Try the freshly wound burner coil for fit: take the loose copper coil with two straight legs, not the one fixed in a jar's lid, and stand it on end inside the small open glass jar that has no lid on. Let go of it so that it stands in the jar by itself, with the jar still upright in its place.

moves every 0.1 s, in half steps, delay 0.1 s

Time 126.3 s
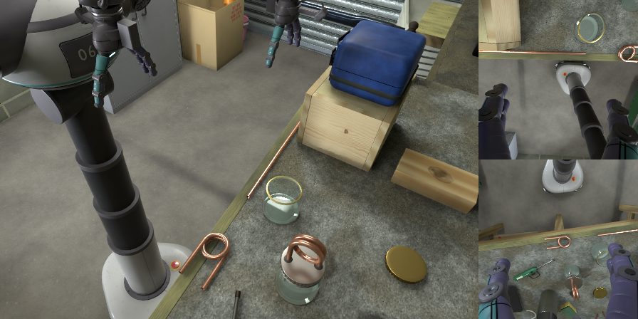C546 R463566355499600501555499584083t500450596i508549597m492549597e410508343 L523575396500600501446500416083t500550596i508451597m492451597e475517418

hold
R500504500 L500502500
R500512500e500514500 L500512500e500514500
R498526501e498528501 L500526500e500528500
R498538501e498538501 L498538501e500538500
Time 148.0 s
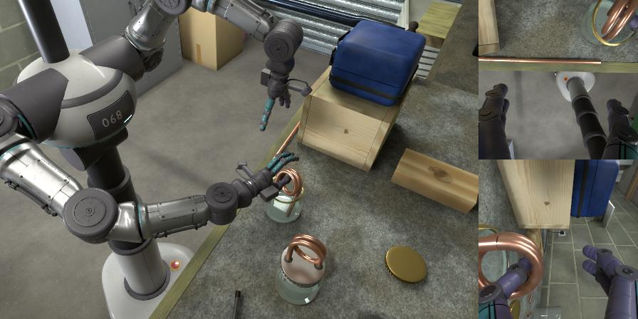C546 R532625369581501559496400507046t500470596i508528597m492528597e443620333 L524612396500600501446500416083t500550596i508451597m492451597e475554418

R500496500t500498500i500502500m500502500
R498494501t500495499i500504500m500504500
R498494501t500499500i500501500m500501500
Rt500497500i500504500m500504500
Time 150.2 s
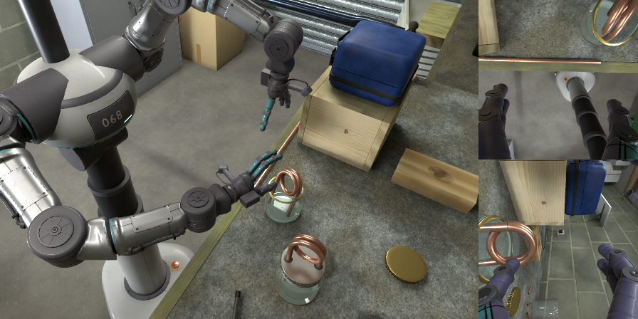C546 R521621362581501559496400507070t500459596i508540597m492540597e434618321 L524612396500600501446500416083t500550596i508451597m492451597e475554418

R468480478
R471478479
R476476482
R478474484
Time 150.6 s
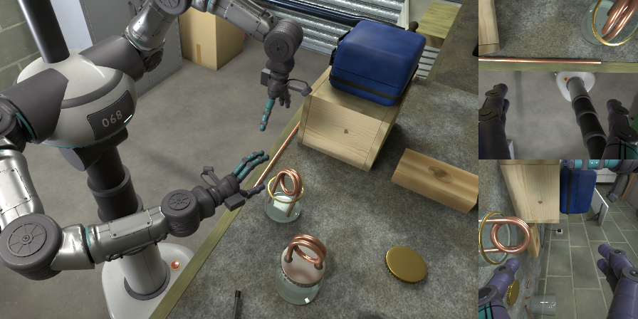C546 R515616357581501559496400507070t500459596i508540597m492540597e428615315 L523612396500600501446500416083t500550596i508451597m492451597e475554418

R480474487
R483476491
R485478492
R488482493
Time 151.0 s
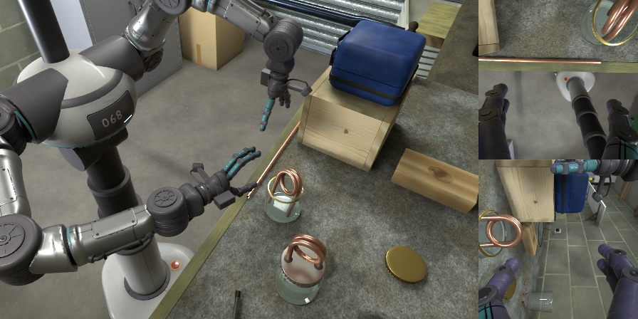C546 R511611355581501559496400507070t500459596i508540597m492540597e424610311 L523612396500600501446500416083t500550596i508451597m492451597e475554418

R493488496
R497492497
hold
hold
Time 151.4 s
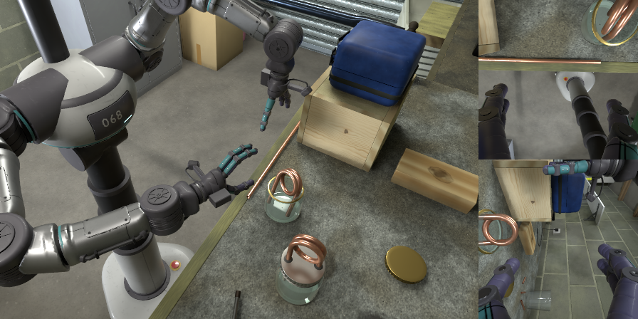C546 R509609354581501559496400507070t500459596i508540597m492540597e422608310 L523612396500600501446500416083t500550596i508451597m492451597e475554418

hold
hold
hold
hold
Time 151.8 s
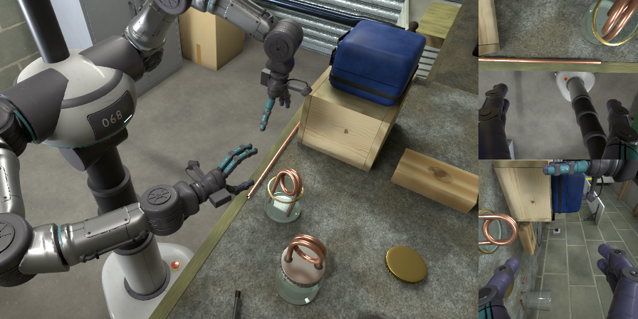C546 R509609354581501559496400507070t500459596i508540597m492540597e422608310 L523612396500600501446500416083t500550596i508451597m492451597e475554418

hold
hold
hold
hold
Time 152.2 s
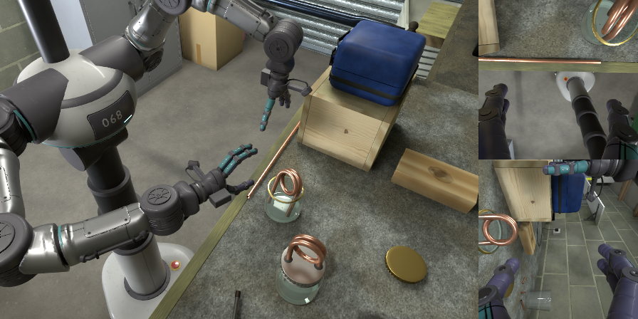C546 R509609354581501559496400507070t500459596i508540597m492540597e422608310 L523612396500600501446500416083t500550596i508451597m492451597e475554418

done
